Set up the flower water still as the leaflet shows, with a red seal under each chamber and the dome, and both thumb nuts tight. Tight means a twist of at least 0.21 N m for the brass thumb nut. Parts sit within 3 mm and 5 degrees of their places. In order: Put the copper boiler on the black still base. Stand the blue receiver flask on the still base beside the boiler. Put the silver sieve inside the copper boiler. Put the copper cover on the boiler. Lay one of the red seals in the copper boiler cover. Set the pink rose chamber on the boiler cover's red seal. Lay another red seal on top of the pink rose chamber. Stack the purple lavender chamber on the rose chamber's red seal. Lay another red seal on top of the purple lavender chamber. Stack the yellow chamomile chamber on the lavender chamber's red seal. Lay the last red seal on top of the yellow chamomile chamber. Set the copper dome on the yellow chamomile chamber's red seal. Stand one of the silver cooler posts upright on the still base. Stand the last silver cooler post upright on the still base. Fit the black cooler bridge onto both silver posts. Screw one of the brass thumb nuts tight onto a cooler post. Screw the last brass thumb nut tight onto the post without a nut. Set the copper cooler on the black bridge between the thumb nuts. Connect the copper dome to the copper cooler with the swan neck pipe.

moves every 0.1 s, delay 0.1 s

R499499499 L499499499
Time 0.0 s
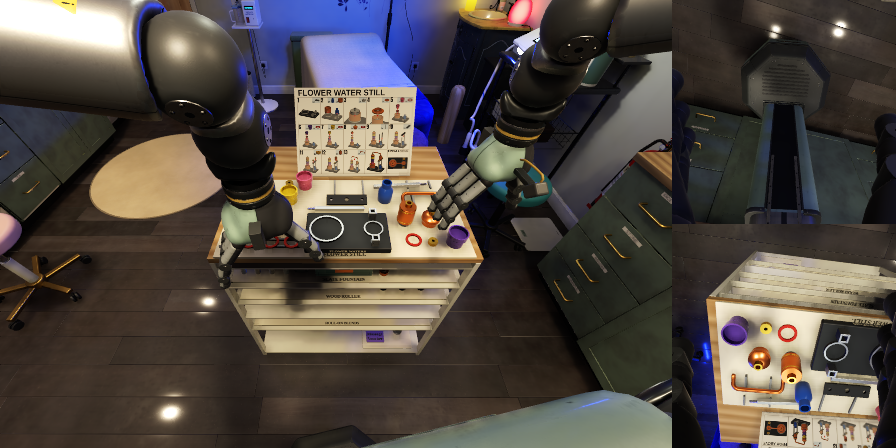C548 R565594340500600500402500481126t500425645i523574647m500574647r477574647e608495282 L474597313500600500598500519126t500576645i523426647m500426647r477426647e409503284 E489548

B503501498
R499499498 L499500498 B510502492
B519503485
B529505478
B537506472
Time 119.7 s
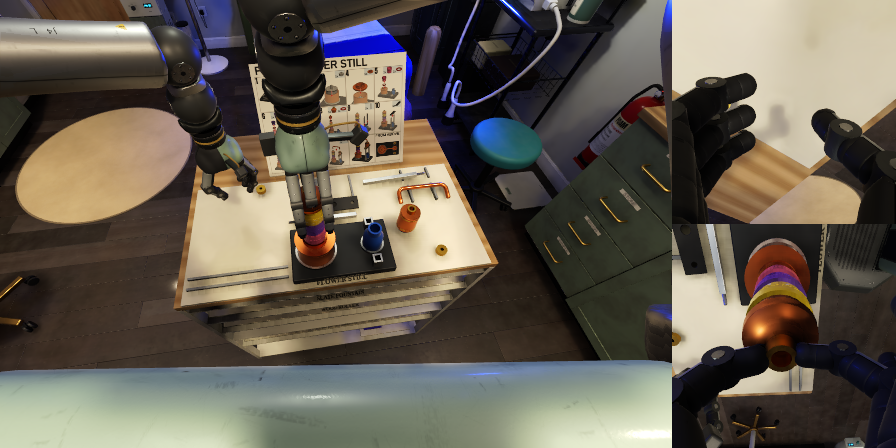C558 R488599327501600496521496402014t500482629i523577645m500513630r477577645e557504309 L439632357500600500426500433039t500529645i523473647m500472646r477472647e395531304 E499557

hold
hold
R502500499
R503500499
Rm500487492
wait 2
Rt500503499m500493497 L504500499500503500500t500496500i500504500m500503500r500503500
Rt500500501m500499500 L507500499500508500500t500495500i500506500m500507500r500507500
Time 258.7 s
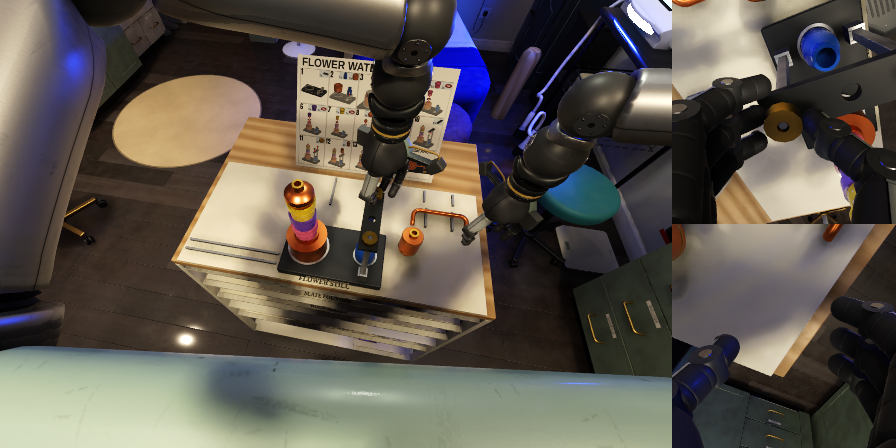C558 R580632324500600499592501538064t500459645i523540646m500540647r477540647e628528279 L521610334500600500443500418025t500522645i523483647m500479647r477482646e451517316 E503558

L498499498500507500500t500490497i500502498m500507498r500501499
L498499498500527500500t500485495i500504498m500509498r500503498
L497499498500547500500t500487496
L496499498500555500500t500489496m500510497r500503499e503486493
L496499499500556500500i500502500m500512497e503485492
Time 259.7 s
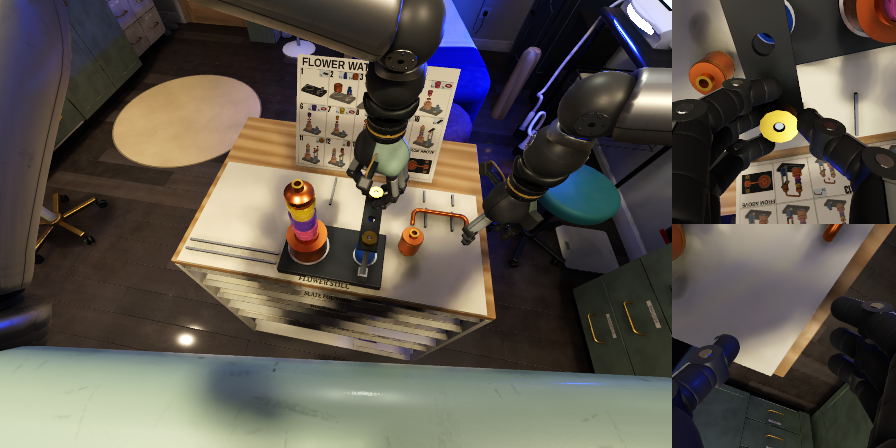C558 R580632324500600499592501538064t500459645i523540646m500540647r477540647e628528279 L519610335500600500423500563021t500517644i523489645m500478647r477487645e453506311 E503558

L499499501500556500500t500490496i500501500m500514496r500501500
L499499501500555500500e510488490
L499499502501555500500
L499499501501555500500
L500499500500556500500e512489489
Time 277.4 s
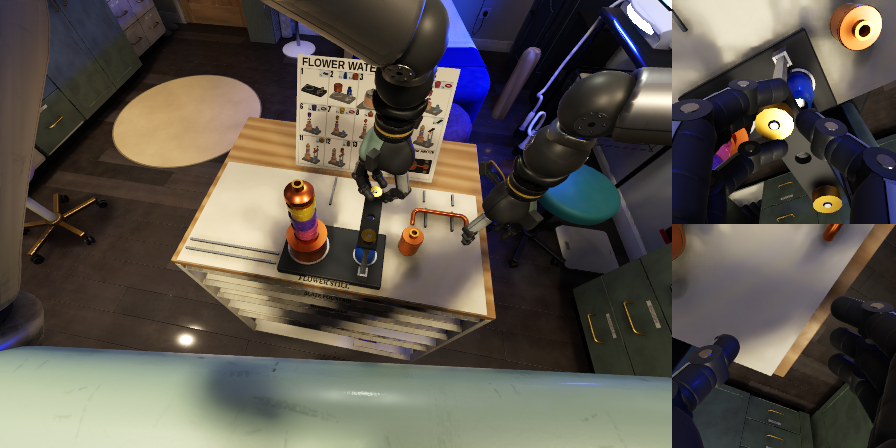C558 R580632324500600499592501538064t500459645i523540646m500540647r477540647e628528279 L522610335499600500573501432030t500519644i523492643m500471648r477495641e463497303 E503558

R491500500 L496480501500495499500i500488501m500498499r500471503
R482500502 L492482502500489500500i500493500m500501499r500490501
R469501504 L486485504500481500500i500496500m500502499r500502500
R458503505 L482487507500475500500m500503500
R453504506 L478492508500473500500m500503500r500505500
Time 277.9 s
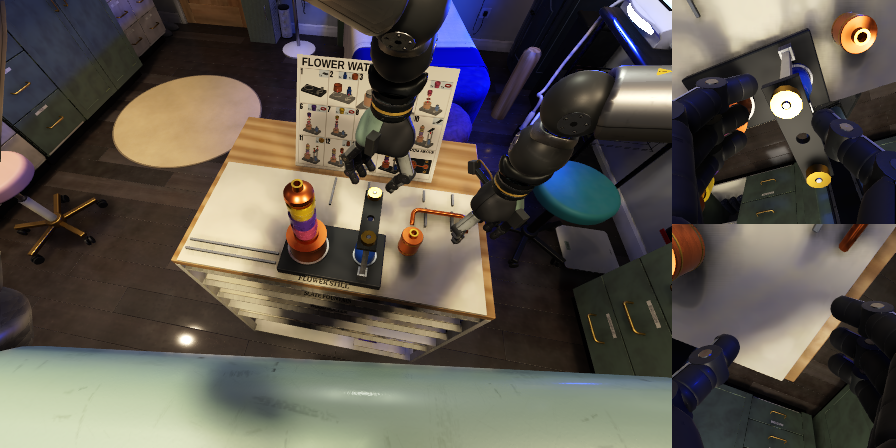C558 R570633326500600499592501538064t500459645i523540646m500540647r477540647e620528289 L518601338499600500586501450044t500529645i523473646m500468646r477468646e455493301 E503558

R452503506e465497532 L477495508500472500500m500503500
R458502505 L478497508501471500500m500503500
R466502504 L479498508501471500500m500502500
R476502502 L480499507500472500500
R485501501 L480500508500472500500
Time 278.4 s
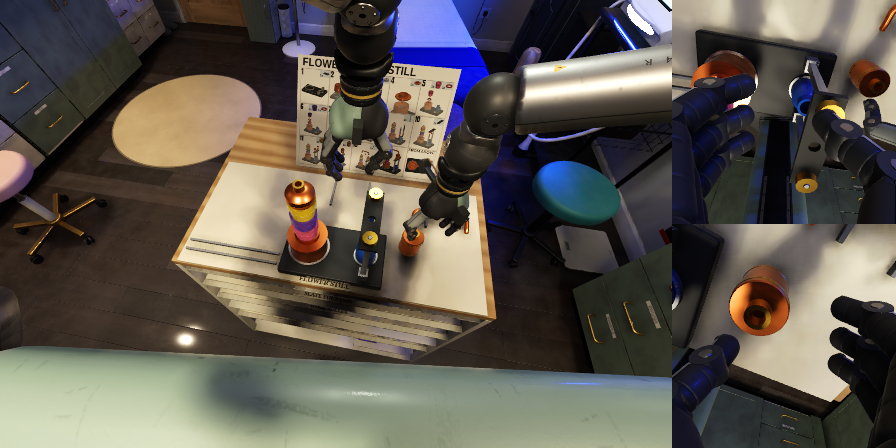C558 R550635329500600499592500538064t500459645i523540646m500540647r477540647e608527300 L508599342500600501600500496040t500530645i523472646m500472646r477472646e447495304 E503558

R493499501 L479502509500472500500
R497499500 L478503508500472500500
L477504508500472500500
L477504507500471501500
L478504507501471501500e487507504
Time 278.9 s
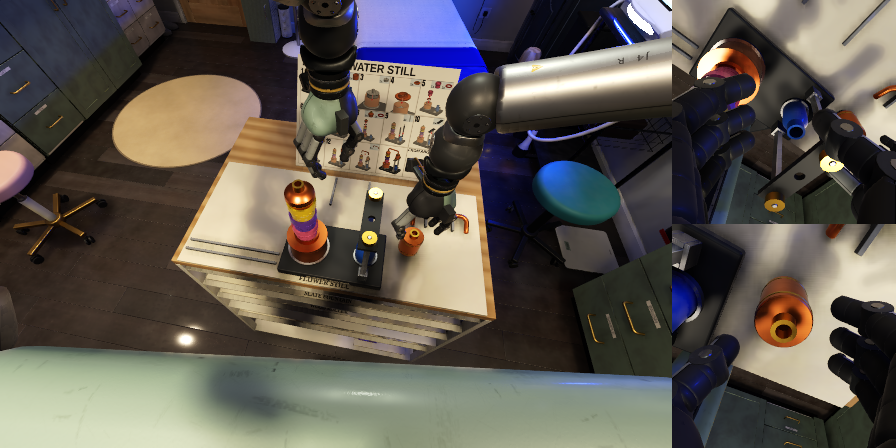C558 R546635329500600499592501538064t500459645i523540646m500540647r477540647e604528302 L496600347500600500588500548040t500530645i523472646m500472646r477472646e437499307 E503558

L479505507501472500500e486507503
L480506506500472500500
L479507507500471500500
L479507507501472500500
L477508506500472500500
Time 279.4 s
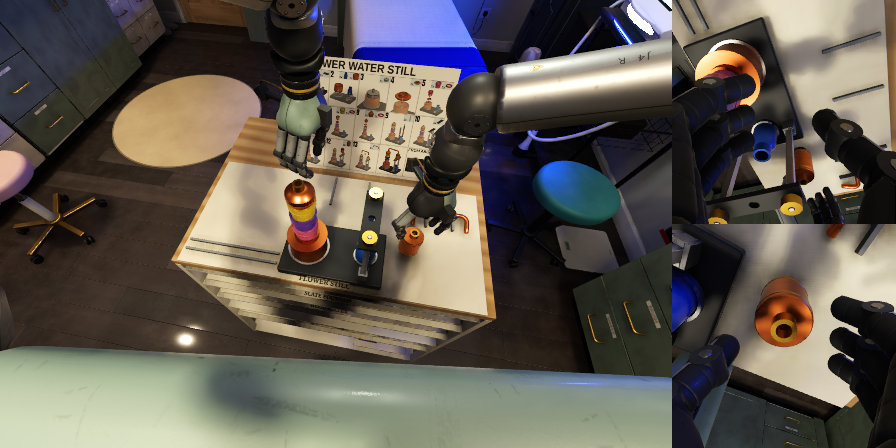C558 R546635329500600499592501538064t500459645i523540646m500540647r477540647e605528302 L485603352499600500550500586040t500530645i523472646m500472646r477472646e428503309 E503558

L477508505500472500500
L476509505500472500500
L477510506501472500500
L477511507501471500500e487511502
L478512506500472500500
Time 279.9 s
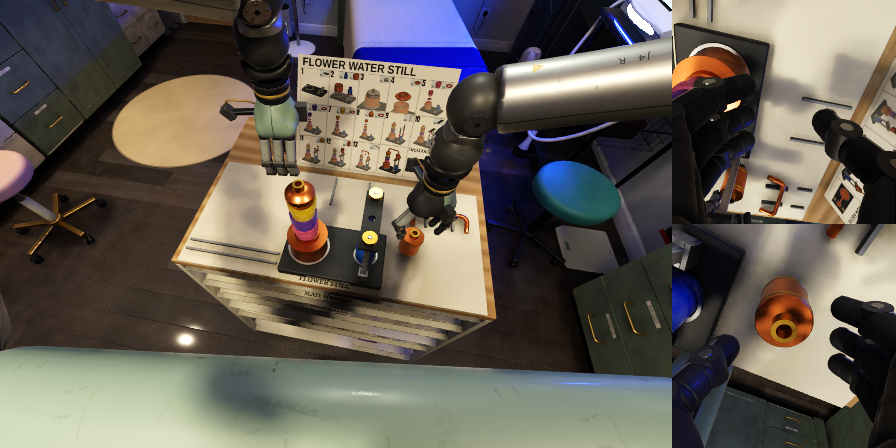C558 R546635329500600499592501538064t500459645i523540646m500540647r477540647e605528302 L473609355500600500499500600040t500530645i523472646m500472646r477472646e418510310 E503558

L479513504500473500500
L482512503500477500500
L485509502501481500500
L490506501501488500500
L495503500500494500500
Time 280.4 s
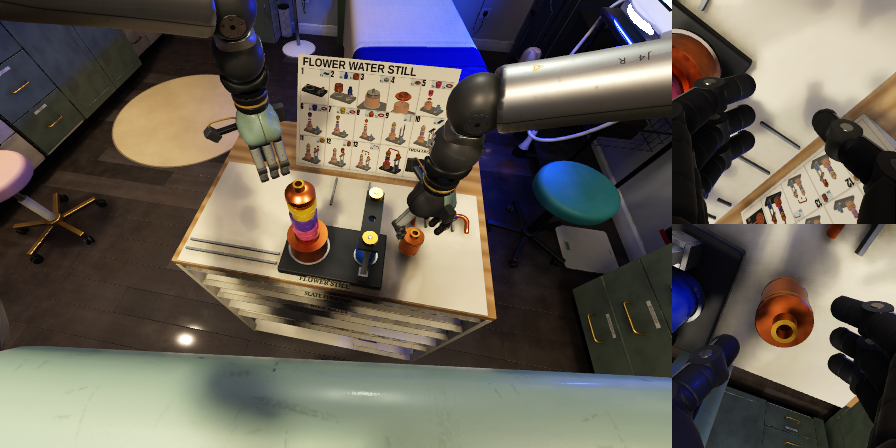C558 R546635329500600499592501538064t500459645i523540646m500540647r477540647e605528302 L463615358500600500454500589040t500530645i523472646m500472646r477472646e411516311 E503558

L499501500
L500500499500499501500
hold
hold
hold
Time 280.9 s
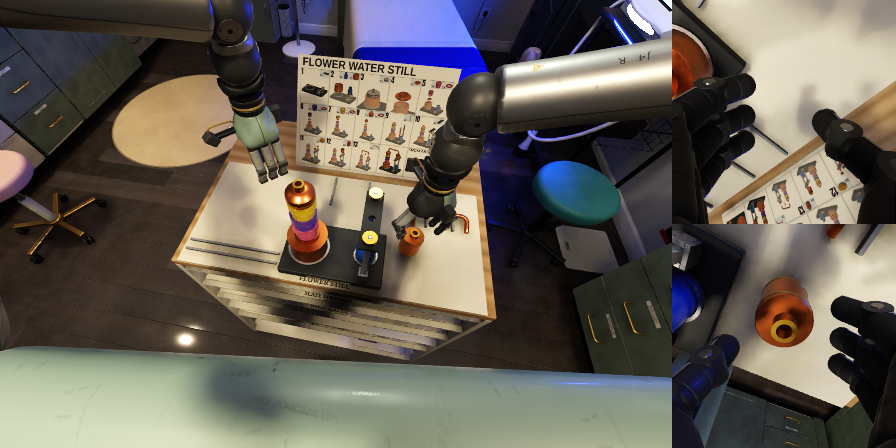C558 R546635329500600499592501538064t500459645i523540646m500540647r477540647e605528302 L461616359499600500449499586040t500530645i523472646m500472646r477472646e411517311 E503558

hold
hold
L501499499
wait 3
R500507499
R501514498501499500500t500502500i500498500m500498500r500498500
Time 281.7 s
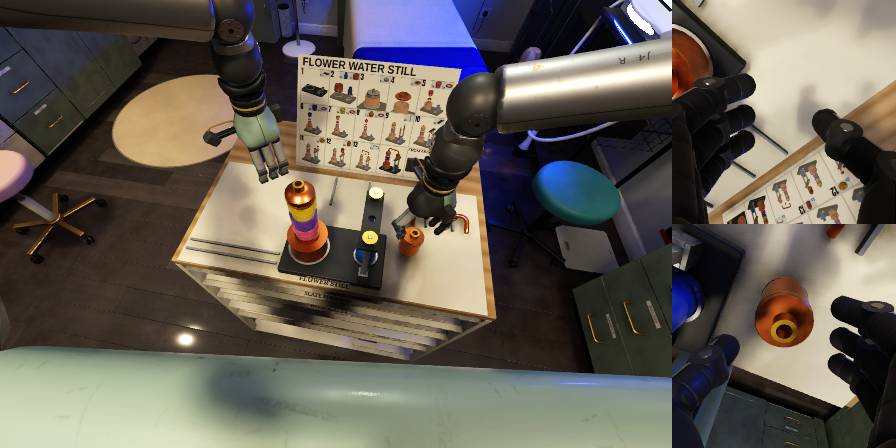C558 R546635329500600500592501538064t500459645i523540646m500540647r477540647e605528302 L461616359499600500449499586040t500530645i523472646m500472646r477472646e411517311 E503558

R501519498t500505500i500495500m500495500r500495500
R500520499t500509500i500491500m500492500r500491500
R499517499t500511500i500489500m500489500r500489500
R499511499t500502500i500499500m500499500r500499500
R500505499t500509498i500496499m500495499r500496499 L500499498
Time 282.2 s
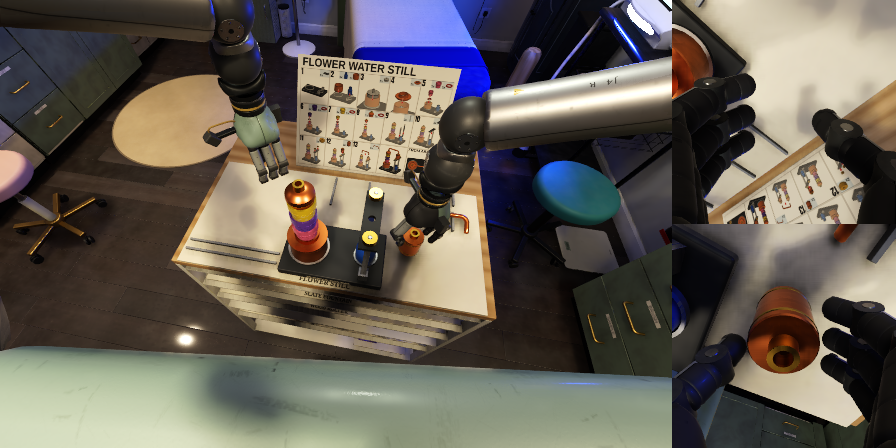C558 R546645329500600500592500539048t500466645i523531646m500532647r477531647e604534304 L461616359499600500449499586040t500530645i523472646m500472646r477472646e411517311 E503558

R500501499t500516496i500493498m500492498r500493498
Rt500522494i500489498m500488498r500489498
Rt500519495m500488498
Rt500519495i500492499m500481496r500492499
Ri500492499m500480496
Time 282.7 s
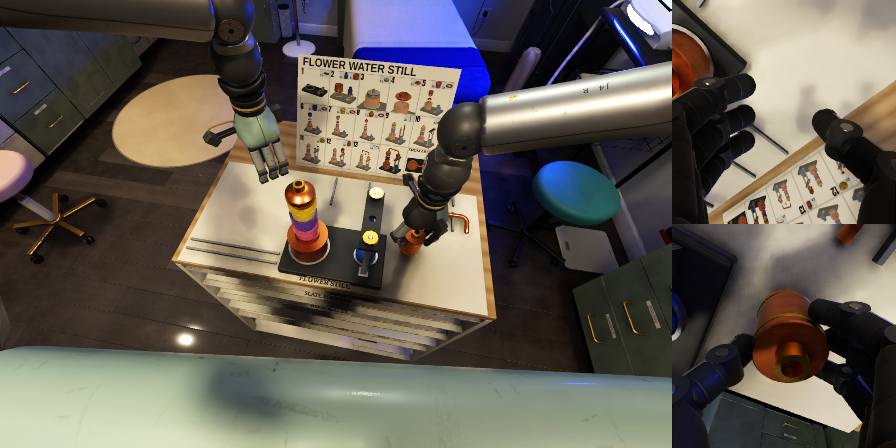C558 R546646329500600500592500539044t500472644i523525645m500534647r477525645e604534305 L462616359499600500449499586040t500530645i523472646m500472646r477472646e411517311 E503558

hold
R501499499
R500493499i500494499
R500485499
R499477500
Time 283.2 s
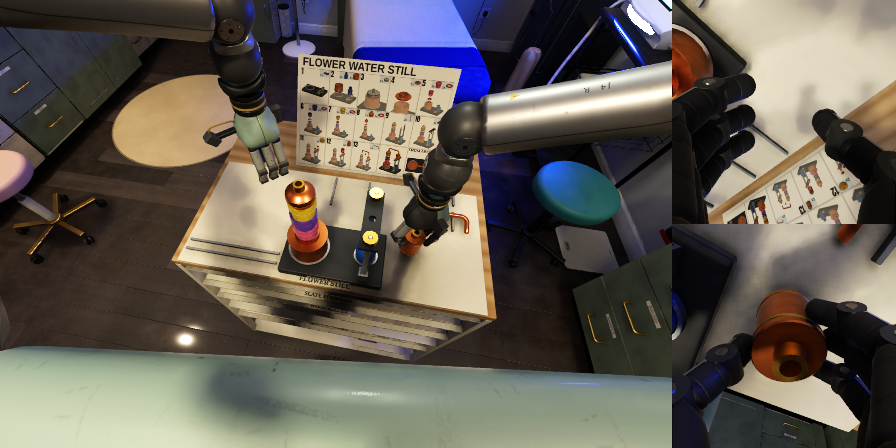C558 R546645329500600500592500539044t500471644i523523646m500533647r477524646e604534304 L462616359499600500449499586040t500530645i523472646m500472646r477472646e411517311 E503558

R497470499
R492459497500498499500e496473495
R487447496500496499500e491467494
R483441495500494499500e490465492
R482439494500493499500e488465491
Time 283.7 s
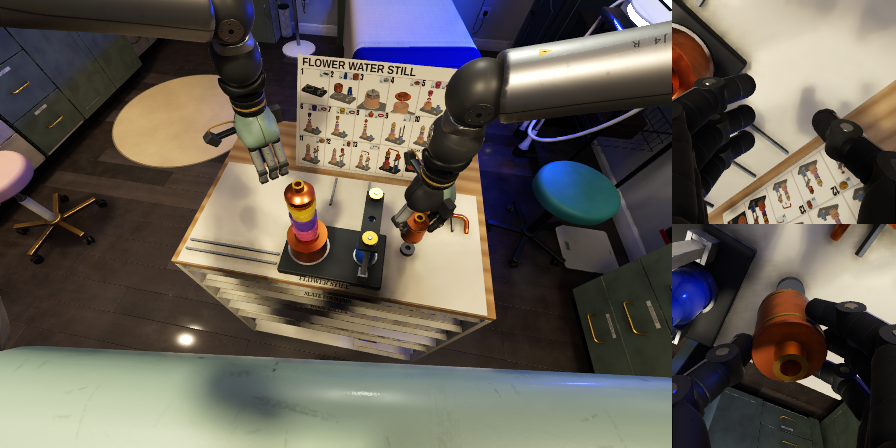C558 R543627329500600501591500542043t500472644i523523646m500533647r477524646e603522301 L461616359499600500449499586040t500530645i523472646m500472646r477472646e411517311 E503558

R479440493500491499500e484465491
R475445492500490499500e477459488
R467455490500491499500e469463492
R460467488500492499500e465474499
R463484488500494499500
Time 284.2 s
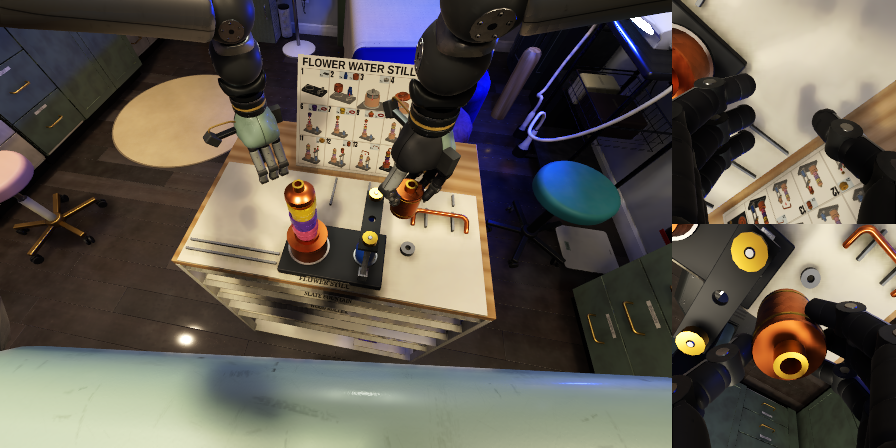C558 R530597325502600502583498555043t500472644i523523646m500533647r477524646e593502295 L461616359499600500449499586040t500530645i523472646m500472646r477472646e411517311 E503558

R471497491500496500500
R485506495500497500500
R496509498
R501506499
hold
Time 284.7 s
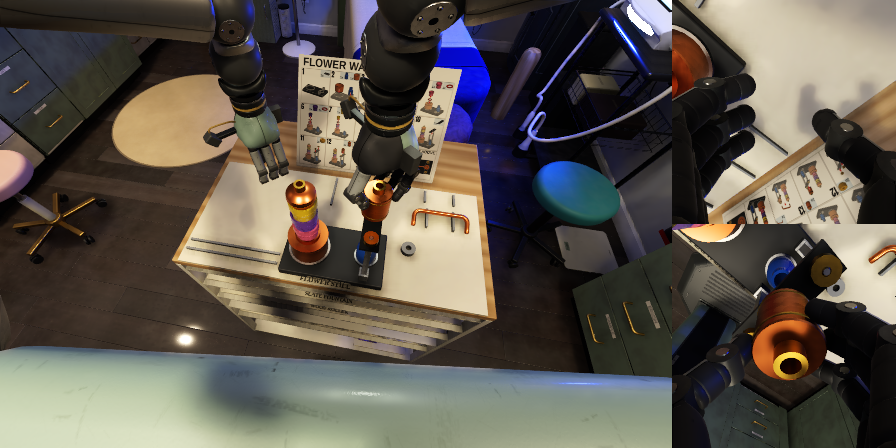C558 R518596322503600502579497562043t500472644i523523646m500533647r477524646e583499298 L462617359499600500449499586040t500530645i523472646m500472646r477472646e411517311 E503558

hold
hold
R500499498
R500501498
R500503498
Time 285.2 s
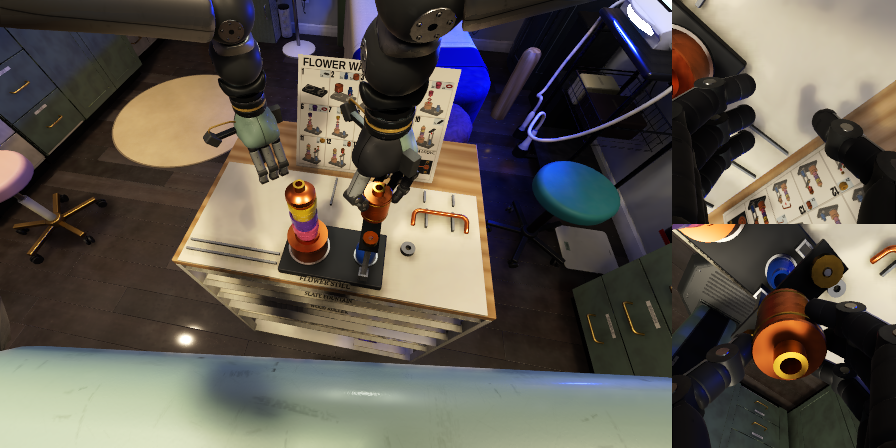C558 R518596322503600502579497562043t500472644i523523646m500533647r477524646e583500298 L462617359499600500449499586040t500530645i523472646m500472646r477472646e411517311 E503558

R500504498
R500504498
R501504498
R501503499
R501503499
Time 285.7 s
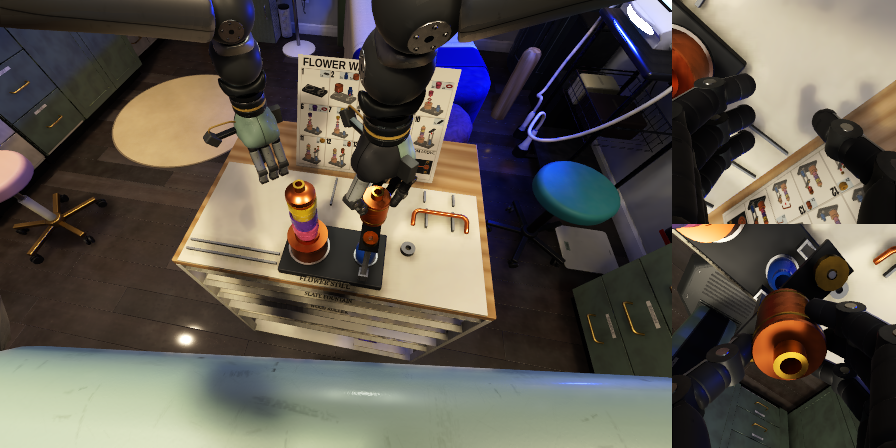C558 R517599322503600502579497562043t500472644i523523646m500533647r477524646e583501299 L462617359499600500449499586040t500530645i523472646m500472646r477472646e411517311 E503558

R501503499
R501504499
R500504499
hold
hold
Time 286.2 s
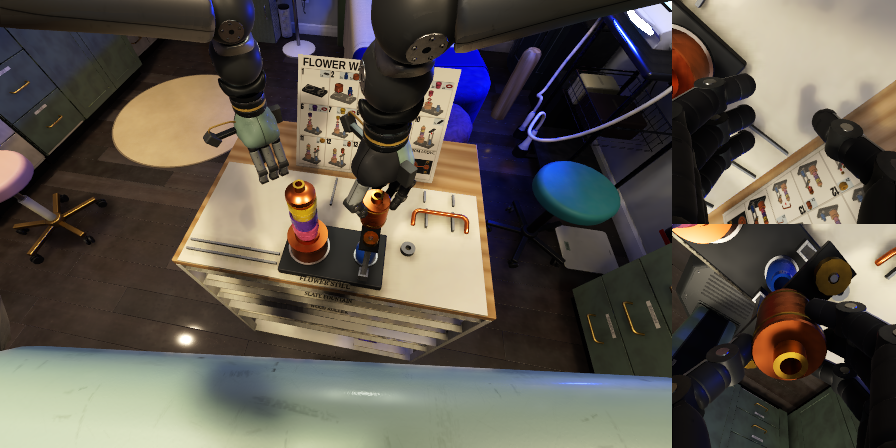C558 R517601322503600502579497562043t500472644i523523646m500533647r477524646e582502300 L462617359499600500449499586040t500530645i523472646m500472646r477472646e411517311 E503558

hold
Rt500510498i500497499m500490498r500497499
Rt500499500i500499500m500499500r500499500
Ri500501500m500501500r500501500
Ri500501500
Rt500500499i500502500m500501500r500501500
Rt500499500m500501500r500501500
Rt500495500i500506500m500505500r500506500
Rt500490500i500514500m500508499r500513500
Rt500490500i500515500r500514500
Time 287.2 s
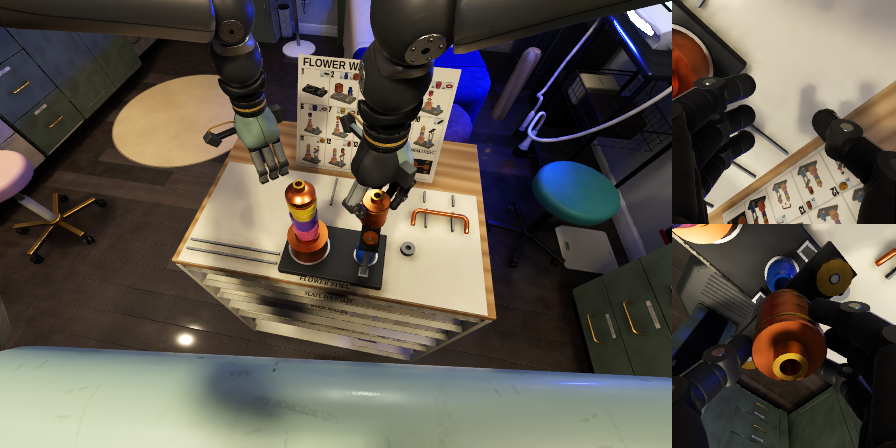C558 R517602322503600502579497562049t500469644i523526646m500536647r477527646e582502301 L462617359499600500449499586040t500530645i523472646m500472646r477472646e411517311 E503558

Ri500510501m500504500r500509501
Rm500501500
Rm500498500
Rt500500501i500499500m500497500
Rt500500501m500497500
R501495499
R501488499
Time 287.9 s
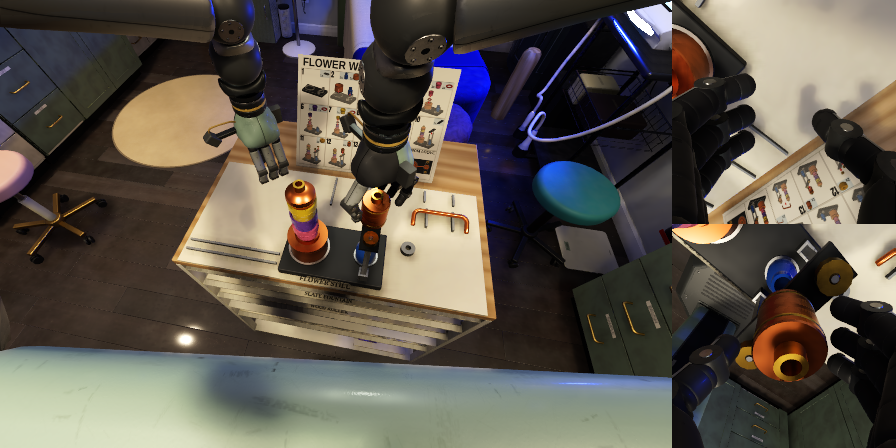C558 R517602322503600502579497562063t500459645i523539647m500540647r477539647e582503301 L462617359499600500449499586040t500530645i523472646m500472646r477472646e411517311 E503558

R500480498
R500475499
R501475500499505500500
R505480502498512501500
R510486506497519501500t500503500i500496500m500496500r500496500e504492492
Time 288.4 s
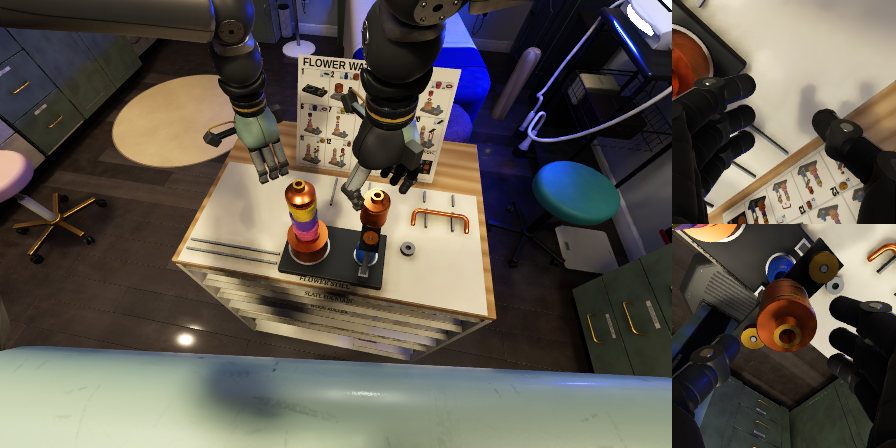C558 R518591322503600501581497559063t500459645i523539647m500540647r477539647e583498297 L462617359499600500449499586040t500530645i523472646m500472646r477472646e411517311 E503558

R515491510496524500500t500507500i500493500m500493500r500493500e504491491
R518497511496527500500t500510500i500490500m500490500r500490500e507500497
R520504512495529500500t500512500i500489500m500489500r500489500e510509503
R522513514495529499500t500512500i500489500m500488500r500488500
R522520515495528499500t500506498i500497499m500497499r500497499
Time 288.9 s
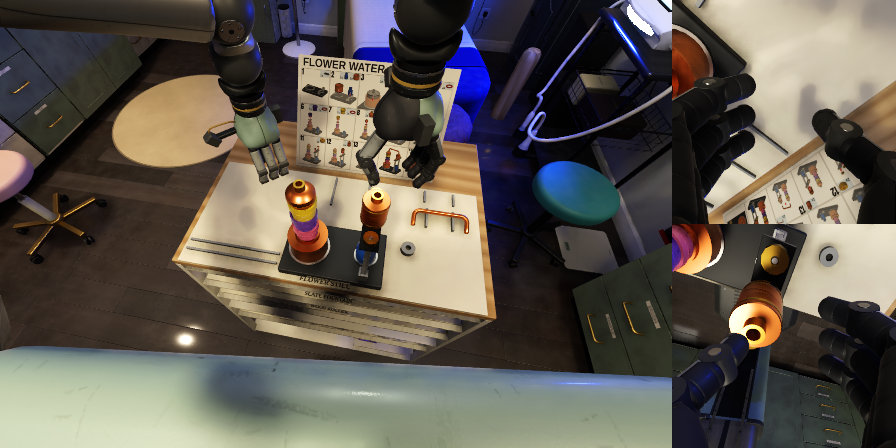C558 R527589328500600492599501512043t500469645i523528647m500529647r477529647e589499295 L462617359499600500449499586040t500530645i523472646m500472646r477472646e411517311 E503558

R523526516495528498500t500501500i500499500m500499500r500499500
R524532516495528497500t500502500i500498500m500498500r500498500
R524537517495528497500t500503500i500498500m500498500r500498500
R525540517495528496500t500512497i500494499m500494499r500493499
R526541518495527496500t500502500i500498500m500498500r500498500
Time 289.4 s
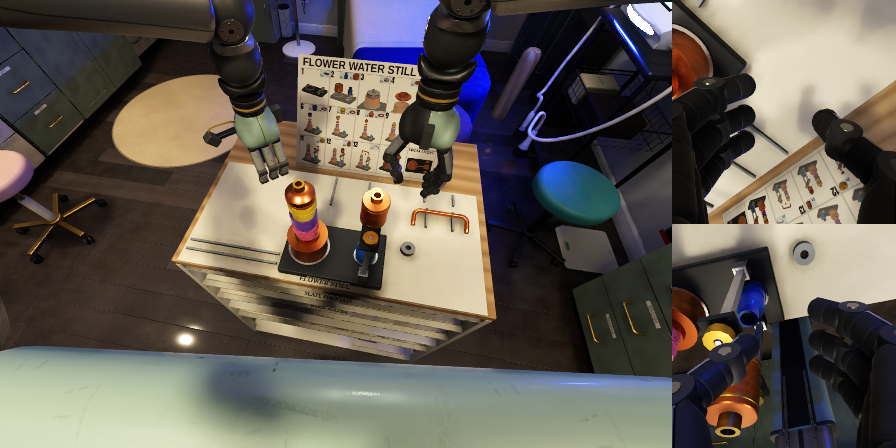C558 R539606337497598482592495460032t500475645i523524647m500524646r477524647e593513302 L462617359499600500449499586040t500530645i523472646m500472646r477472646e411517311 E503558

R526540519495527495500t500504499i500497499m500497499r500497499
R525536519495527494500t500497501i500500501m500500501r500501500
R524533519495527494500
R524531518495528494500r500501501
R524527516495528493500
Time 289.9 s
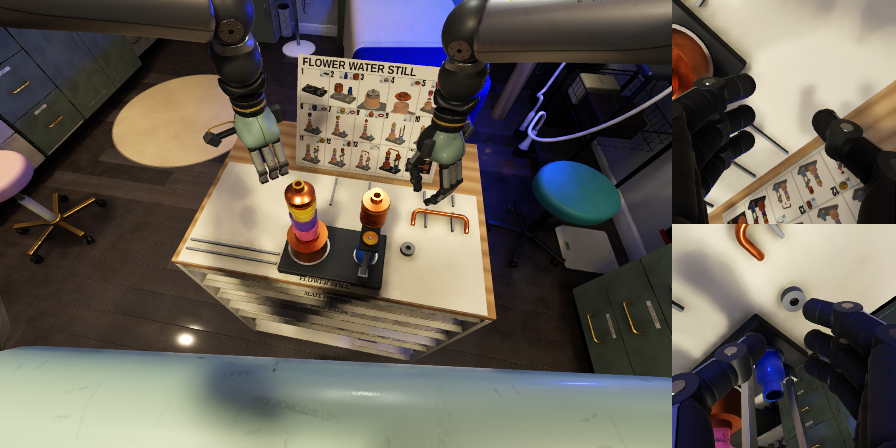C558 R551625347496596474563482424027t500478644i523522647m500522647r477522646e592526308 L462616359499600500449499586040t500530645i523472646m500472646r477472646e411517311 E503558

R524523515494527492500
R523521514494526492500
R522521513494526492500e475523512
R522521512494525492500e468524512
R520519511495522492500e466527511
